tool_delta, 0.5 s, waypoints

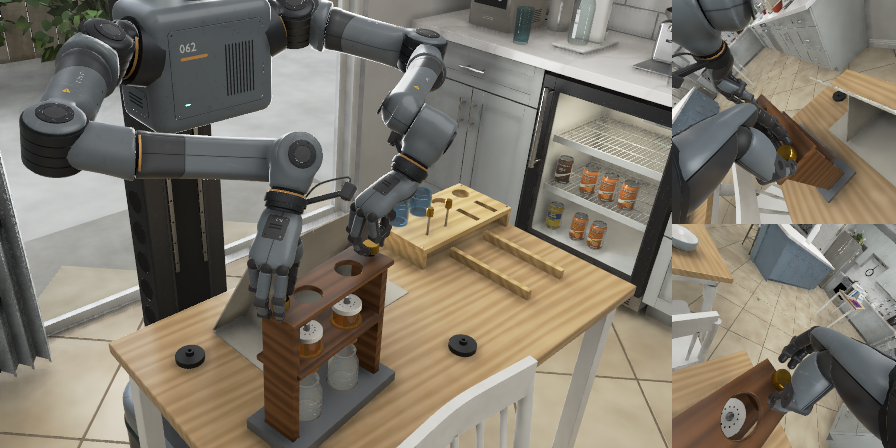R -62 630 834, 0 100 0, -29 0 -96, 48, tips 16 14 123, 26 78 124, 6 79 124, -13 41 65. L 82 632 1011, 0 100 0, 82 0 58, 21, tips 17 -27 124, 25 -64 125, 6 -64 124, -14 -43 56. Base. Camera 937, 2 51 86, 100 -3 0

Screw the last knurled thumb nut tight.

R501500501500500466499t500500500i500500500m500500500r500500500 L500500500500500500485t502475492i499513496m500513495r500500500 B500500500
